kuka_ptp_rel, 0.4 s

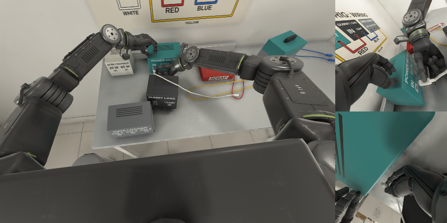R joints 69 31 -94 72 128 -36 109, 586 -4 60, 16 99 -2, 1 -2 -100, 3, tips 14 31 104, 20 46 105, 5 47 105, -8 36 47, -18 35 43. L joints 63 22 -64 64 103 -43 -50, 644 3 117, 15 -36 -92, -36 85 -39, 15, tips 13 -26 104, 20 -53 105, 5 -53 105, -8 -34 55, -18 -33 50. Torso joints 731. Base. Head -7 64. Camera 116 -7 559, 43 -5 -90, -12 -99 0

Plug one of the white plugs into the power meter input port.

R: PTP_REL {A1 -1.67, A2 -1.20, A3 0.68, A4 -2.57, A5 0.70, A6 -0.38, A7 -2.29}
R: GRIP(0.0)
R: SET_thumb({thumb_x -1.0, thumb_y 0.6, thumb_z 1.0})
L: PTP_REL {A1 0.73, A2 -0.02, A3 -1.69, A4 -0.91, A5 2.04, A6 0.74, A7 -1.10}
L: GRIP(15.8)
L: SET_thumb({thumb_x -1.0, thumb_y 0.0, thumb_z 0.1})
